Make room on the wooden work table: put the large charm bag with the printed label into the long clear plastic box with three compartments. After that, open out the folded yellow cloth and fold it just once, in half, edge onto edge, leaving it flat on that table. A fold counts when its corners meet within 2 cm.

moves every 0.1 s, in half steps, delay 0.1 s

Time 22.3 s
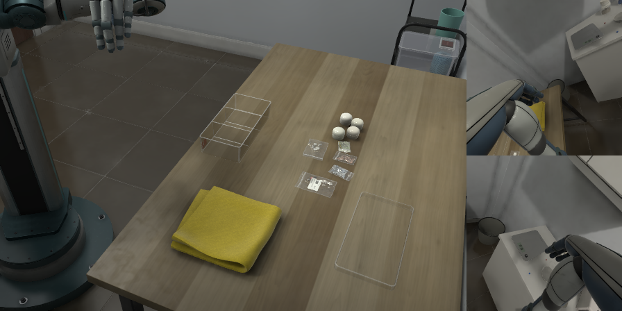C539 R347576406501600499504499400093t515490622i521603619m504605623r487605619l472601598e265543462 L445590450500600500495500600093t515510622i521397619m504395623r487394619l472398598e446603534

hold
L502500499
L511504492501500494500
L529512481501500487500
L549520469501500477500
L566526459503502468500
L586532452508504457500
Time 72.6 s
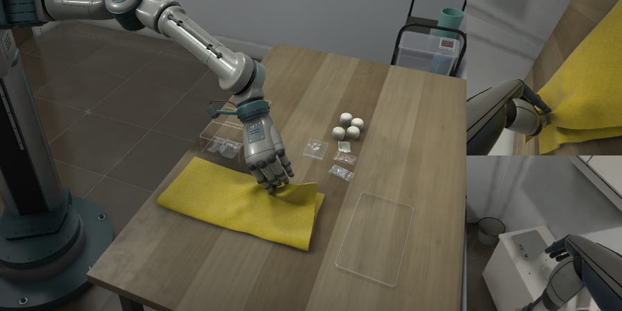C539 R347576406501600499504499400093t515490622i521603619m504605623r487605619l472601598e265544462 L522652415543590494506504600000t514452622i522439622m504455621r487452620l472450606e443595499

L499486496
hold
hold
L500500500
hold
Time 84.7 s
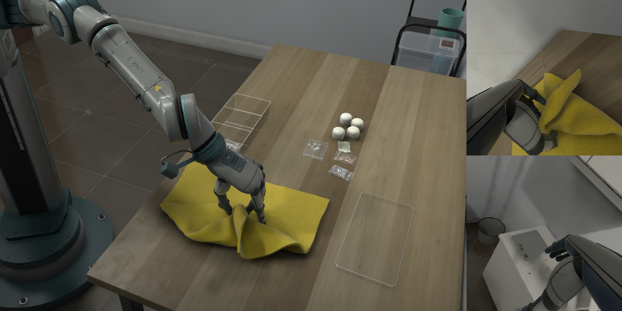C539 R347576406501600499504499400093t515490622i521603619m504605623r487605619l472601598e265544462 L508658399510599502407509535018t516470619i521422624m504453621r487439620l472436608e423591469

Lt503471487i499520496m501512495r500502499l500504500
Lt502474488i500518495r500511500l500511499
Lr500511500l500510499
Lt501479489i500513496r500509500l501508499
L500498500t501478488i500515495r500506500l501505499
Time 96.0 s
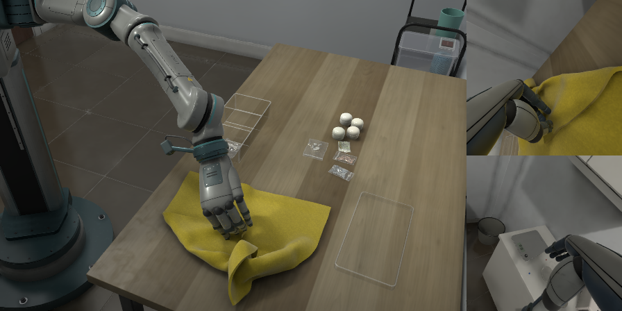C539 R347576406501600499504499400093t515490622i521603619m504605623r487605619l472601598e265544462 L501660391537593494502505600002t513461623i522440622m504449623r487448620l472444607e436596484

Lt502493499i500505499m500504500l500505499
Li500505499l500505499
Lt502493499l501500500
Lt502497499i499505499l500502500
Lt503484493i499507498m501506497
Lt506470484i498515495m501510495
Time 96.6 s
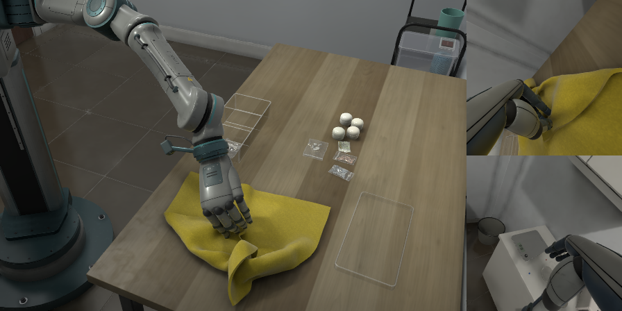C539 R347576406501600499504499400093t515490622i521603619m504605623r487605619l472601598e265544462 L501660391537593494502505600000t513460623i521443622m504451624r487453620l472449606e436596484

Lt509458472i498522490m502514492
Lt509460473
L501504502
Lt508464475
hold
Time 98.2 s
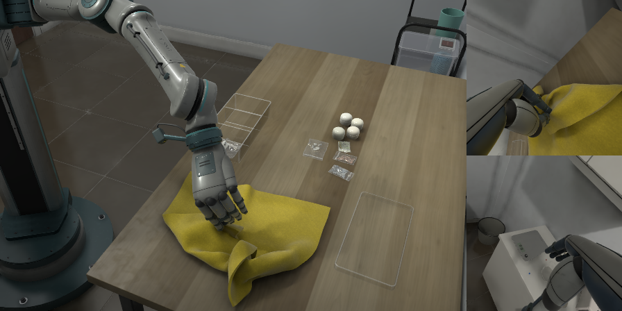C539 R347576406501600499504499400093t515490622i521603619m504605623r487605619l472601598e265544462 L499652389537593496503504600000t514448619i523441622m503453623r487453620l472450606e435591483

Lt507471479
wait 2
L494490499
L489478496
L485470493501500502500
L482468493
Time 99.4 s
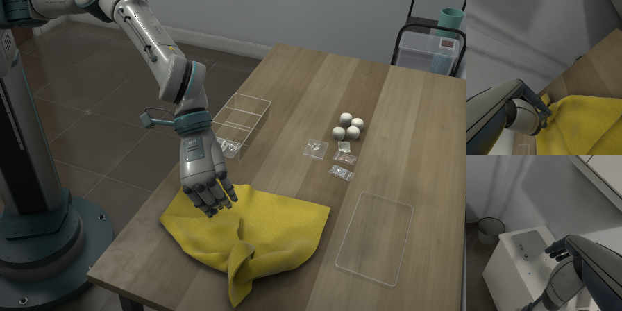C539 R347576406501600499504499400093t515490622i521603619m504605623r487605619l472601598e265544462 L494642387536593496503503600000t514444617i522443622m504457620r487452620l472449606e433585484

Lt506483489i498518493m501500498
L499500506498498501500t506478485i497523491m501502498
L493504525499494506500t504489491i499515495m500498500r500497500l499497501
L488508548500492510500t502508500i502504499m498492502r500493500l499493501
L483512572498488514500t499523504i500493501m498482505r500492500l500491501
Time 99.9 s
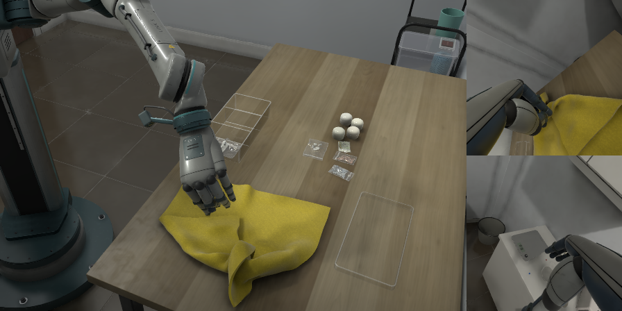C539 R347576405501600500504499400093t515490622i521603619m504605623r487605619l472601598e265544462 L493643392533594497499503600000t515444616i524445621m505456618r487446620l472444607e435581489

L480516587497484520500t498525505i499491502m497483505r500493500
L478518591498484521500m497483506r500494500l501495500
L478520588499484518500t498512503m499491503l500495500
L478522581499486518500m500497501l499496500
L481524569500488517500i499500500m500498500l499497500e505494561
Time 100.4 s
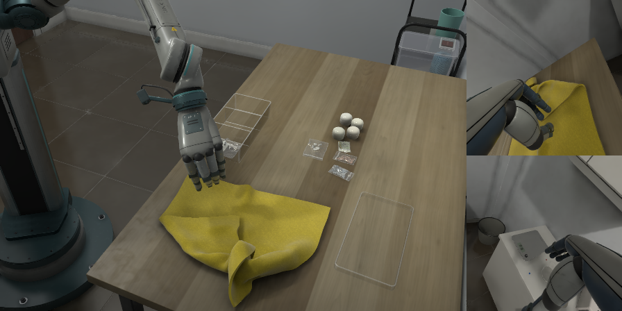C539 R347576406501600500504499400093t515490622i521603619m504605623r487605619l472601598e265544462 L486648415517599497484505599016t513469621i523436623m502439624r487437620l472435608e439572512

L490534547501492512500t501499501i499501500m501499500e506504535
L496542525502496506500e507510512
L500540510m501500500l501502500e507512500
L500534503e506514495
L500518500500498500500t501499500i499501500m501500499
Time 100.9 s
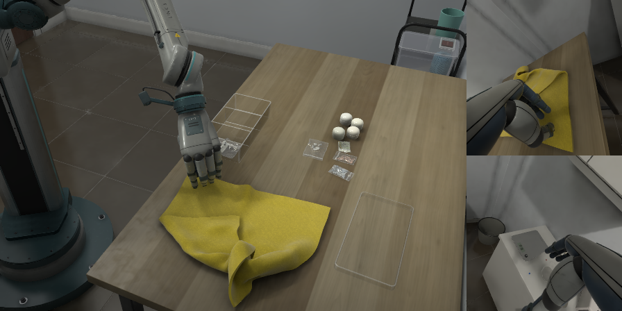C539 R347576406501600499504499400093t515490622i521603619m504605623r487605619l472601598e265544462 L484658422511599499480504598016t514468622i522437623m503438624r487437620l472435608e440575517

L500506500l500499500
Ll499498500
hold
hold
L500504500
L500508500
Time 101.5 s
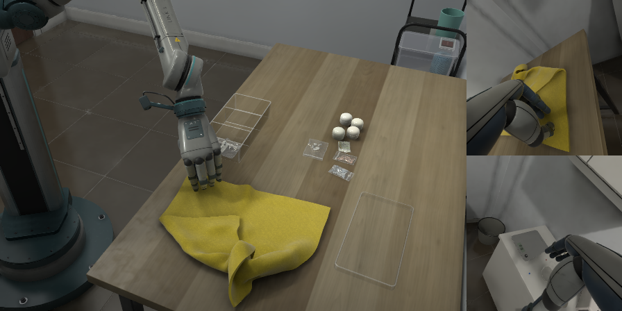C539 R347576406501600499504499400093t515490622i521603619m504605623r487605619l472601598e265544462 L484659422511599499479504598015t515467622i521438623m504438623r487437620l472434608e440575516

L500510500
L500510500
L500510500500502500500
L500500500500500500500
hold
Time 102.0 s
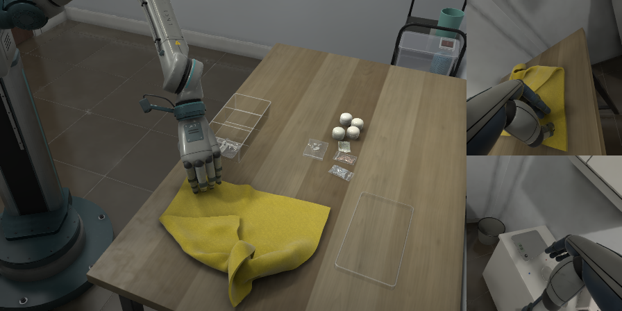C539 R347575406501600499504499400093t515490622i521603619m504605623r487605619l472601598e265544462 L484660422511599498479504598014t514467622i521438623m504438623r487437620l472434608e441576516

Lt501500500
hold
hold
hold
L498502501500502500500
L497502510
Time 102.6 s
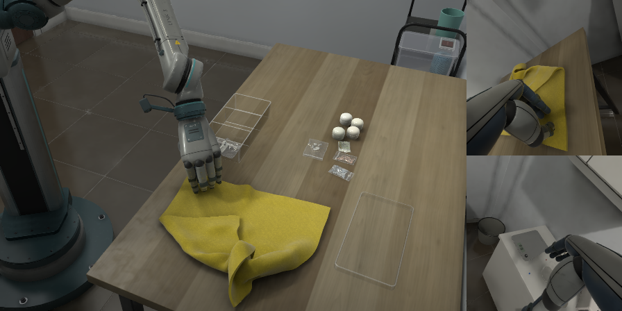C539 R347576406501600499504499400093t515490622i521603619m504605623r487605619l472601598e265544462 L484660422511599498479504598014t515467622i521438623m504438623r487437620l472434608e441576516

L494502519
L491502529t501501501
L489502533
L489504536t501502501
L489504536t501503501
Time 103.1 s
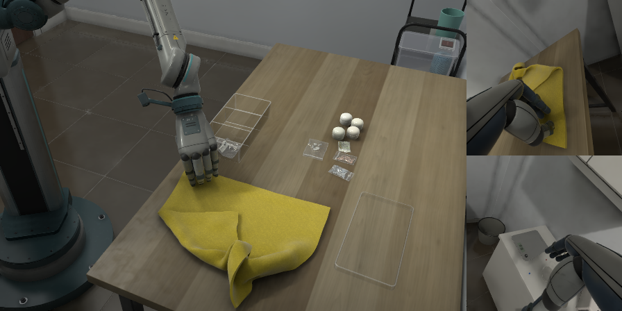C539 R347576406501600499504499400093t515490622i521603619m504605623r487605619l472601598e265544462 L481661429511599498480504598012t515465622i521438623m504438623r487437620l472434608e439572522

L491504529
L494504522t500504501
Lt500505501
hold
Lt500505501
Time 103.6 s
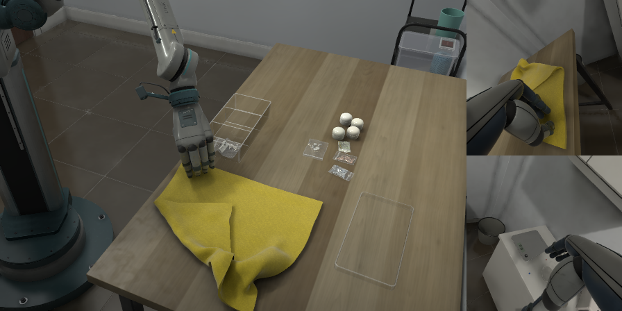C539 R347576406501600499504499400093t515490622i521603619m504605623r487605619l472601598e265544462 L480661434511599498480504598013t515466622i521438623m504438623r487437620l472434608e437568523

Lt500505502
L500500500t500507502i500499500m500499500r500499500l500498500
Lt500513501i500492500m500493500r500493500l501495500
Lt500514501i500493500
Lt500513500l500496500
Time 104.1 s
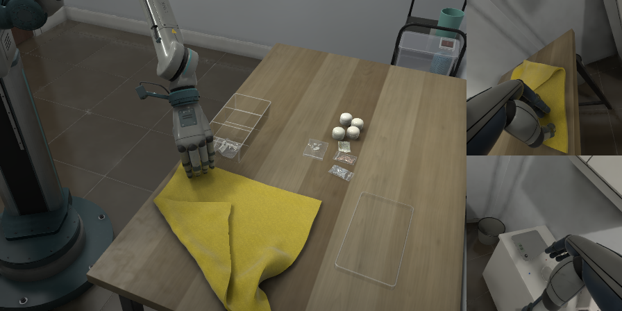C539 R347576406501600499504499400093t515490622i521603619m504605623r487605619l472601598e265544462 L480660434511599498480504598026t515473622i521432623m504433623r487432620l472430608e437567522

Ll500498500
hold
Lt501503500
L500494500t501494499i500501500m500501500r500505500l500505500
L501480502t501485497i500505499m500503499e483476487
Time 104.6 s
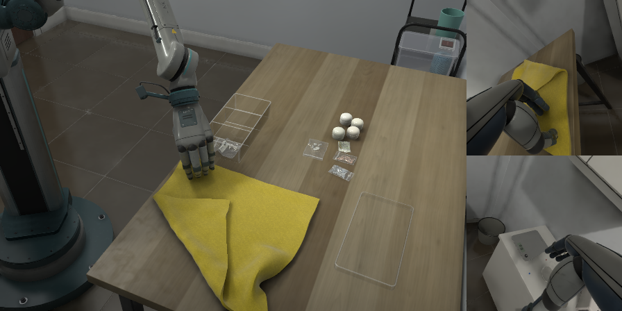C539 R347576406501600499504499400093t515490622i521603619m504605623r487605619l472601598e265544462 L480660434511599499480504598033t515479622i521431623m504431623r487431620l472429608e436567522

L505462496500502497500t502477494i500509498m500505498e478468484
L506446488500504497500t502479493i500510498m500505498e478468487
L513440478501508494500t499507502i500496501m500498501r500496500l500496500
L524442465502512489500
L531446455502514486500
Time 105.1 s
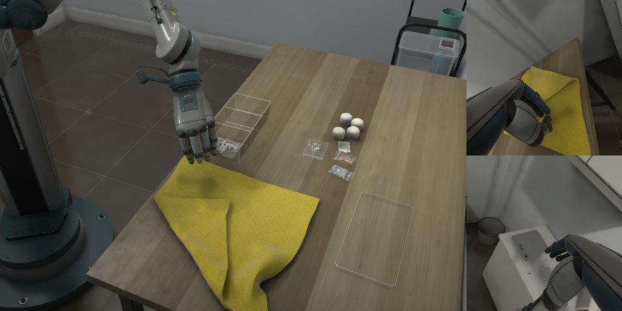C539 R347576406501600499504499400093t515490622i521603619m504605623r487605619l472601598e265544462 L483647429516599499486504599019t515467620i521434622m504433622r487432620l472430608e432561518

L535444447501516484500
L533448451502516486500m500499500
L528456460501514487500
L518472474500508490500
L507490490
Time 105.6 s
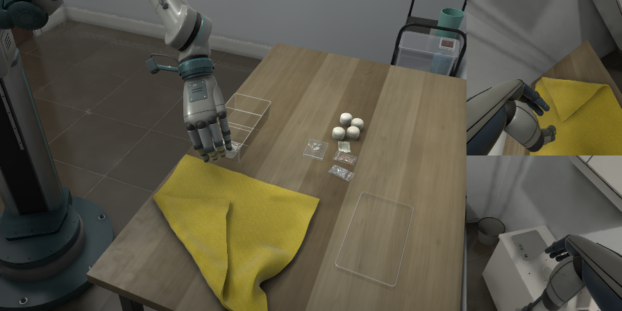C539 R347576406501600499504499400093t515490622i521603619m504605623r487605619l472601598e265544462 L491634418527596498499503600028t515474621i521431623m504431623r487431620l472429608e433563511

hold
L500500500
Ll500499500
L503510490500502503500l501500500
L504524475499504506500
L506540458499506506500l500500499
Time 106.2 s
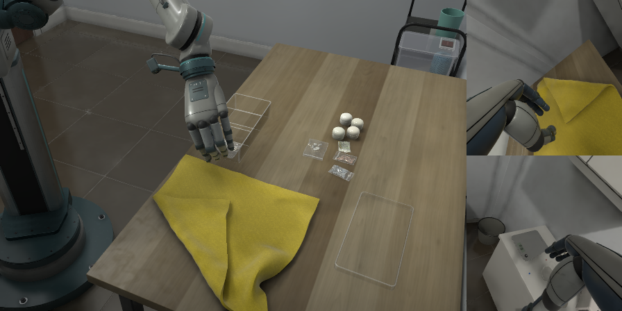C539 R347575406501600499504499400093t515490622i521603619m504605623r487605619l472601598e265544462 L492635416526596497500503600028t515474621i521431623m504431623r487431620l472429608e434566508

L509550448498506507500
L508554450497504510500l499499500
L506554458496504508500
L503550470496504505500
L504548485
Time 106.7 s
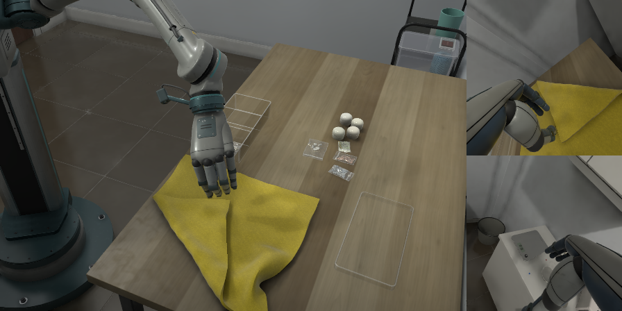C539 R347576406501600499504499400093t515490622i521603619m504605623r487605619l472601598e265544462 L493649404519598495504505600028t515474621i521431623m504431623r487431620l472428608e438581496

L502542493
L500534497
L499522498500500500500
hold
hold
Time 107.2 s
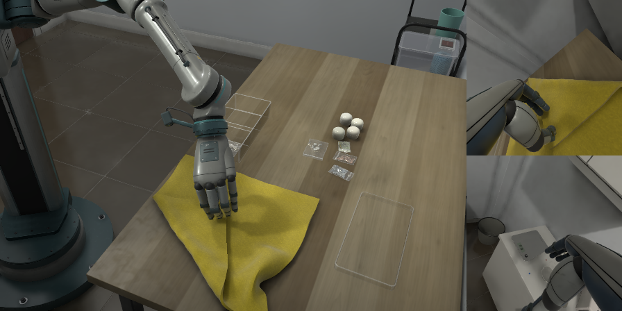C539 R347576406501600499504499400093t515490622i521603619m504605623r487605619l472601598e265544462 L494658403519598494504505600028t515474621i521431623m504431623r487431620l472428608e439585494

hold
hold
hold
L500504500
L500508500
L500510500
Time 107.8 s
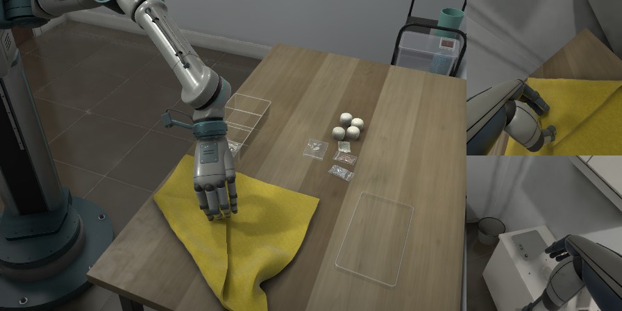C539 R347576406501600499504499400093t515490622i521603619m504605623r487605619l472601598e265544462 L494659403519598494504505600028t515474621i521431623m504431623r487431620l472428608e439586494

L500510500
L500512500
L500512500
L500500500t501497500i500502500m500501500r500505500l501506500
Lt501492498i500504499m500502499
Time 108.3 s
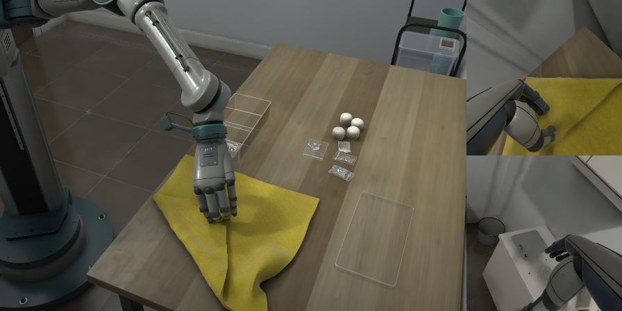C539 R347575406501600499504499400093t515490622i521603619m504605623r487605619l472601598e265544462 L494660403519598494504505600027t514473621i521432623m504431623r487432620l472429608e439586494

Lt502491498i500505499
Lm500502499r500503500l500503500
hold
Li500502500
Lt501495499i500504500m500502500
L501502502t502483493i500511498m500506499
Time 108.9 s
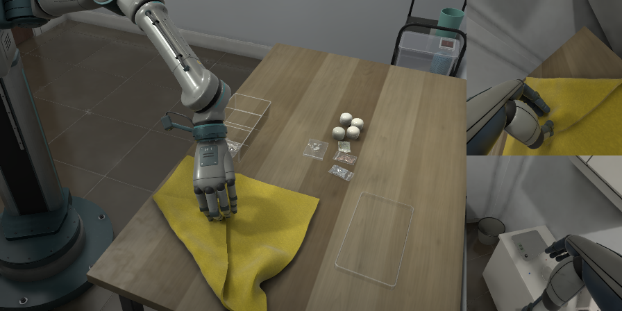C539 R347576406501600499504499400093t515490622i521603619m504605623r487605619l472601598e265544462 L494660403519598494504505600016t516465620i521436622m504433622r487437620l472435608e439586494

L501504502t504470484i499519494m500511497r500501500l500501500
Lt504472484i499519493m500511496r500503500l500503500
L500504500t504476486m500509497l500504500
Li500519493m501508497r500504500l500504500
Lt504476486m501509498
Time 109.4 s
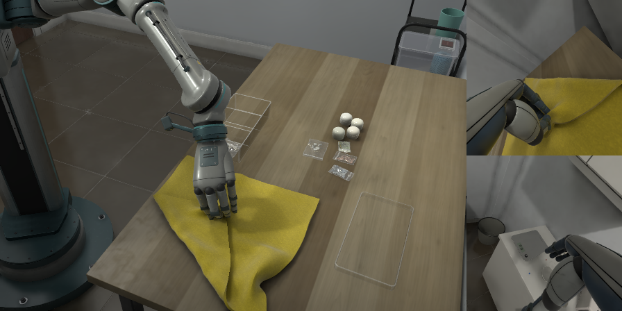C539 R347576406501600499504499400093t515490622i521603619m504605623r487605619l472601598e265544462 L493660403519598494504505600001t516455617i520440622m503440621r487440620l472438608e439586494

L500504500i500521493m501509497r500503500l500502500
L500506500t503475485m500510497l500502500
Lt503475484i497522492m500511496r500502500l500502500
Lt502474484r500502500l500502500
Lt502472483i495523491m501512495r500503500l500503500
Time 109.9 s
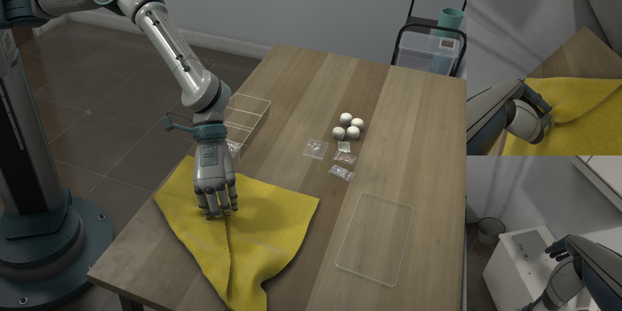C539 R347576406501600499504499400093t515490622i521603619m504605623r487605619l472601598e265544462 L493660403519598494504506600000t517455617i523439622m503441622r487444620l472442608e439586494

Li499524491
hold
hold
L498492497i497525490m501512495r500501500l500501500
L492480493
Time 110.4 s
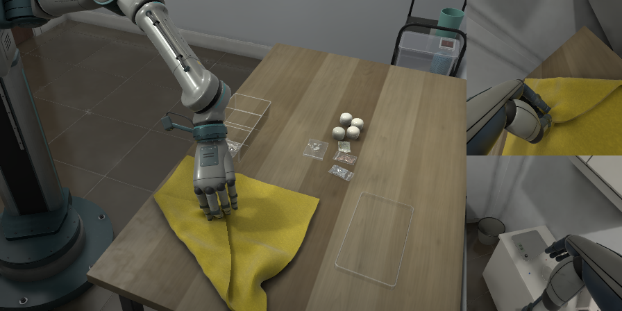C539 R347576406501600499504499400093t515490622i521603619m504605623r487605619l472601598e265544462 L494660403519598494504505600000t517454618i523439623m504441622r487446620l472444607e439586494

L487468489503498500500i497526490
L486458488
L487460489502500499500
L490470493502500499500
L495484496
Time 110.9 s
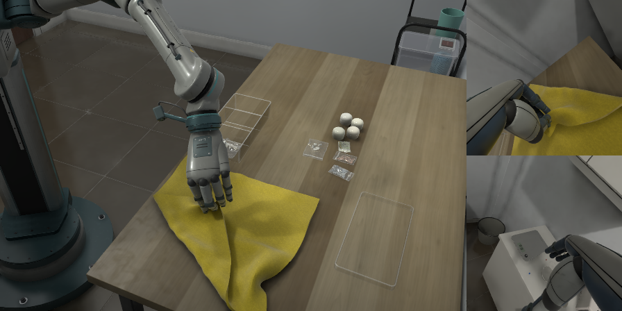C539 R347576406501600499504499400093t515490622i521603619m504605623r487605619l472601598e265544462 L490651400519598495504504600000t516454618i520438623m504441623r487447620l472445607e436580493

hold
hold
hold
L496490498
L491478494
L487468492502498499500
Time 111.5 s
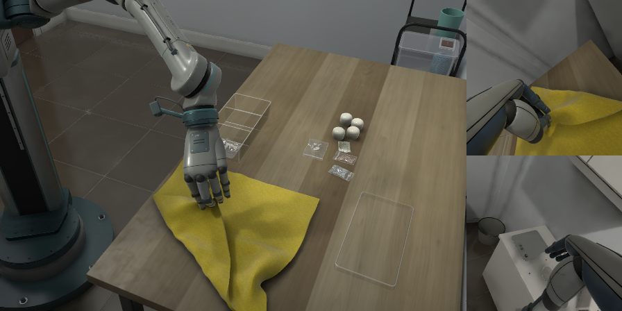C539 R347576406501600499504499400093t515490622i521603619m504605623r487605619l472601598e265544462 L489648400519598496503504600000t516454618i520438623m504441623r487447620l472445607e436578493

L487464492500498497500
L487466492
L488476494
L495486496
hold
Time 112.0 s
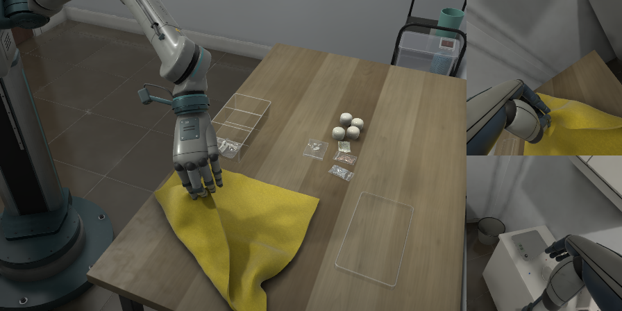C539 R347576406501600499504499400093t515490622i521603619m504605623r487605619l472601598e265544462 L486640398520598496503503600000t516454618i520438623m504441623r487447620l472445607e433573493

hold
hold
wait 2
L484494489500498497500
L467488479500496497500
L451488471500496497500
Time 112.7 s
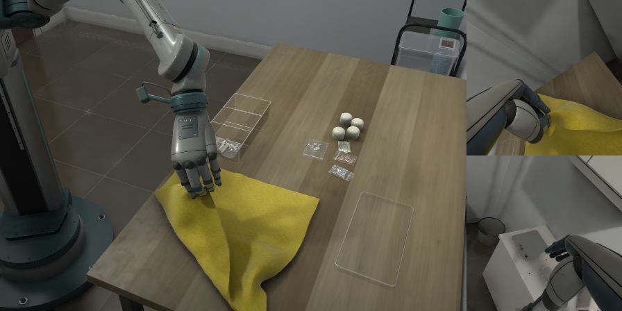C539 R347576406500600499504499400093t515490622i521603619m504605623r487605619l472601598e265544462 L484639396521598496502503600000t516454618i520438623m504441623r487447620l472445607e431571492

L445496466500496497500
L444512464499494496500
L449528468499494496500
L458538474500496497500
L463540477500496497500
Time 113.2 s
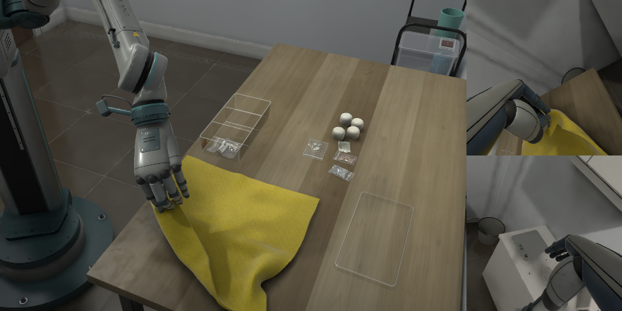C539 R347576406501600499504499400093t515490622i521603619m504605623r487605619l472601598e265544462 L470642387524597497498504600000t516454618i520438623m504441623r487447620l472445607e423566484

L470544483
L478542487500498497500
L483540490
L488528491
L494514495
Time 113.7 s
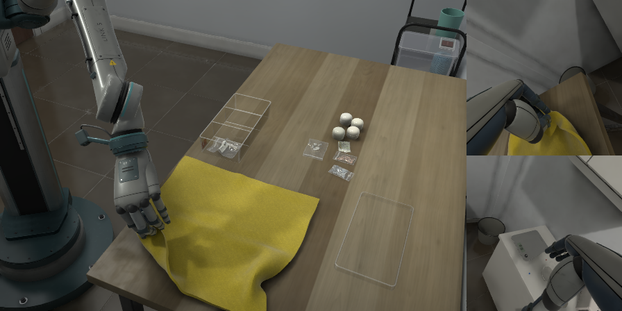C539 R347576406501600499504499400093t515490622i521603619m504605623r487605619l472601598e265544462 L463653383526597498496503600000t516454618i520438623m504441623r487447620l472445607e419569478

hold
L500500500500498500500
L500500500
hold
hold
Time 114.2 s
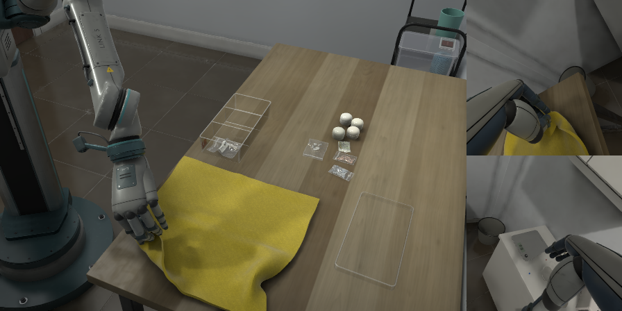C539 R347576406501600499504499400093t515490622i521603619m504605623r487605619l472601598e265544462 L463654383526597498495503600000t516454618i520438623m504441623r487447620l472445607e419569477

Lt503484491i500517495m501506497r500495500l500495501
Lt500506501i501500500m500493500r500487501l499488501
Lt499523504i501487501m500487500r500482501l500481500
Lt499527504i500484501m500486500r500481500l500486500
Lt499523503i500486500m500488500r500489499l501491500
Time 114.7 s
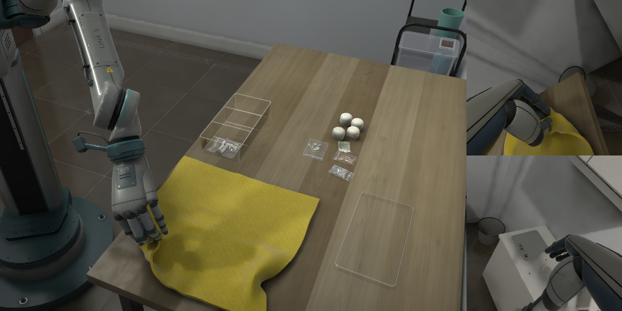C539 R347576406501600499504499400093t515490622i521603619m504605623r487605619l472601598e265544462 L463654383526597498495503600026t515471621i521429623m504430623r487430621l472429608e419569477

Lt500510501i500495500m500494500l501494499
Lt500502500m500498500r500499499
Li500501500
hold
L500498500
L500482500
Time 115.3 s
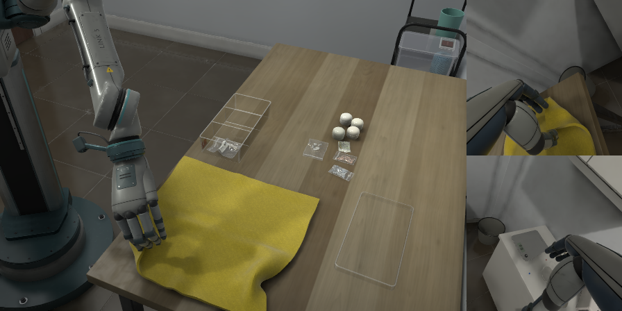C539 R347576406501600499504499400093t515490622i521603619m504605623r487605619l472601598e265544462 L463654383526597498495503600041t515480622i521425623m504424623r487425619l472423607e419569477

L500462500
L500448503
L500442503500496500500
L501448504498488501500
L502454506497480502500
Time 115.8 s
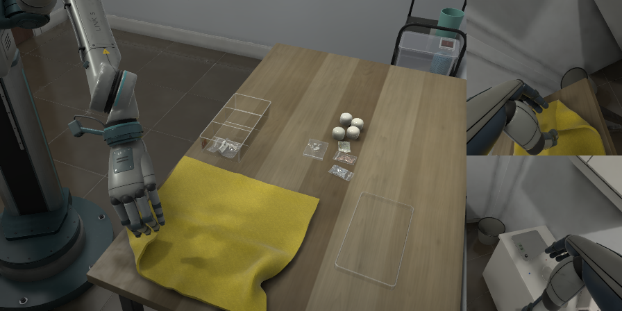C539 R347576406501600499504499400093t515490622i521603619m504605623r487605619l472601598e265544462 L463643383526597499492504600041t515480622i521425623m504425623r487425619l472423607e415562480

L502464509498472504500
L503468510498466504500
L504472512498464504500
L503470510497464502500
L503470510497464502500
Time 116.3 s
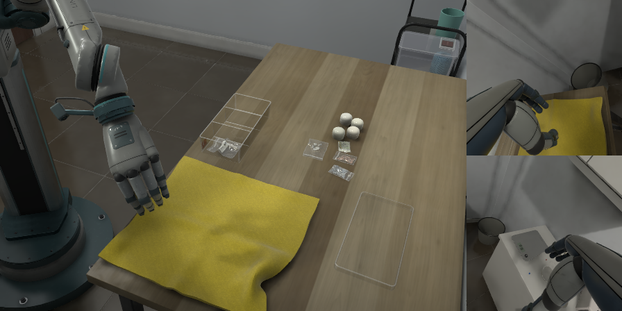C539 R347576406501600499504499400093t515490622i521603619m504605623r487605619l472601598e265544462 L464633386522597503464505593041t515480622i521425623m504425623r487425619l472423607e402556476

L504470512498464504500
L504472512498464504500
L503472510497466502500
L503472510497466502500
L502470513496464505500
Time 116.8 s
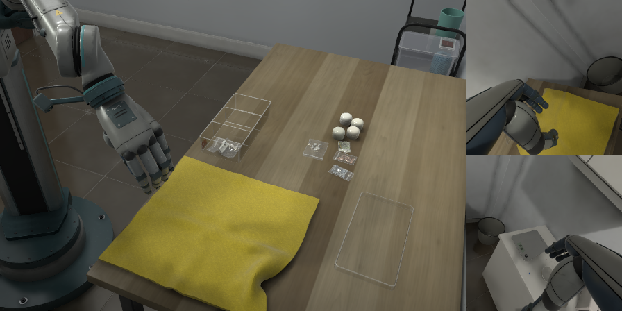C539 R347576406500600499504499400093t515490622i521603619m504605623r487605619l472601598e265544462 L464625389517598506435507576041t515480622i521425623m504425623r487425619l472423607e390555472

L502470513496464505500
L503472510498466504500
L502476509500470503500
L503482508498476501500
L501490504498486501500
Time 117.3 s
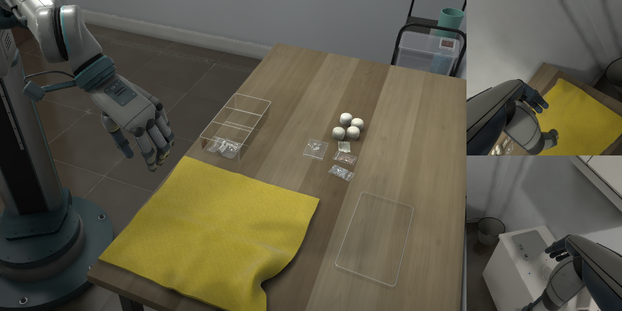C539 R347576406501600499504499400093t515490622i521603619m504605623r487605619l472601598e265544462 L464618392511599508415505552041t515480622i521425623m504425623r487425619l472423607e384557469

L501496502
hold
hold
L522512506500502500500t500494500i500508500m500506500r500506500l500506501
L545524514t500488500i500513499m500512500r500512500l500513501
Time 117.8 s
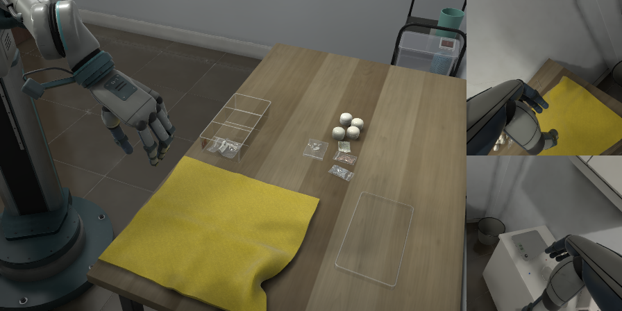C539 R347576406501600499504499400093t515490622i521603619m504605623r487605619l472601598e265544462 L465617393511599508413506549041t515480622i521425623m504425623r487425619l472423607e385558468

L565536521498502501500i500509500m500512500r500512500
L577544523497504500500t500491500i500506500m500505500r500505500
L581544525497504500500t500497500i500503500m500504500r500503500
L579542526497504500500t500501500i500501500m500501500
L579544526t500495498i500504499m500504499
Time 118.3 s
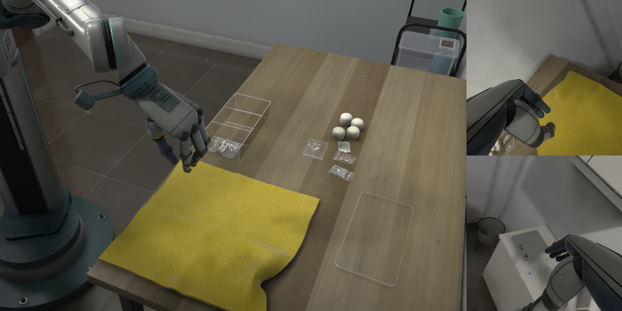C539 R347576406501600499504499400093t515490622i521603619m504605623r487605619l472601598e265544462 L484628399510599506414506551016t515468622i521437623m504437623r487436619l472436608e400562469

L581544525496502498500t500501500i500501500m500501500
L579544523496504498500t500495498i500503499m500502499
L581546525497504500500t501491497i500505499m500502499
L581544525497502500500t501488496i500507499m500503499
L579544523497502500500t501490497
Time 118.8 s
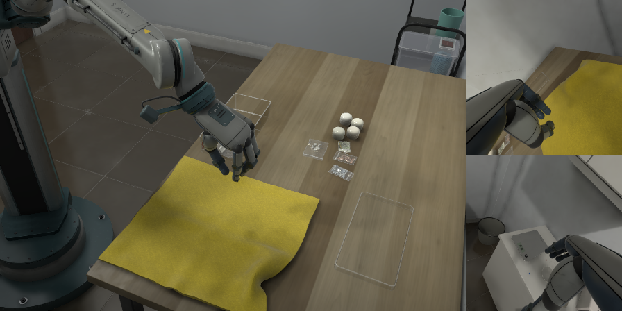C539 R347576406501600499504499400093t515490622i521603619m504605623r487605619l472601598e265544462 L506640406510599504416507554006t516462619i521442622m504440622r487438619l472436608e418575473

L573544521497504500500t499507503i500495501m500498501
L564546520496504498500t499510504
L545548514m500497501
L525548507
L508542501i500499500
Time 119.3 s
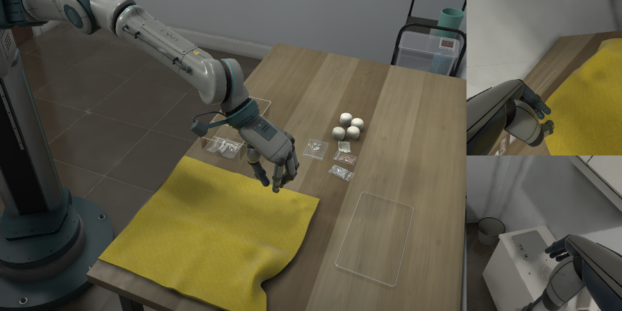C539 R347576406501600499504499400093t515490622i521603619m504605623r487605619l472601598e265544462 L522652411511599502417508555012t515466622i521439623m504438623r487438619l472436608e430593476

L502534499
L500520500
L500506500
hold
hold
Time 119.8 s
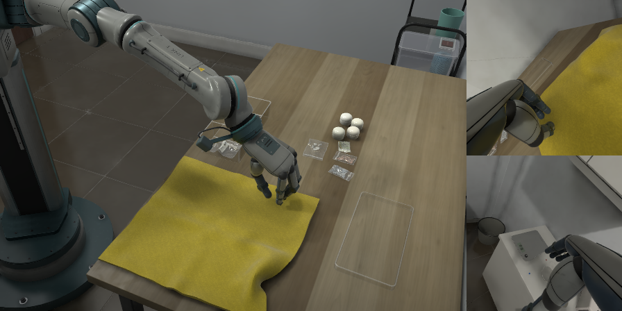C539 R347576406501600499504499400093t515490622i521603619m504605623r487605619l472601598e265544462 L523658411511599501417509555014t515467622i521438623m504438623r487438619l472436608e430595476

hold
L500504500
L500508500
L500510500
L500510500
L500510500
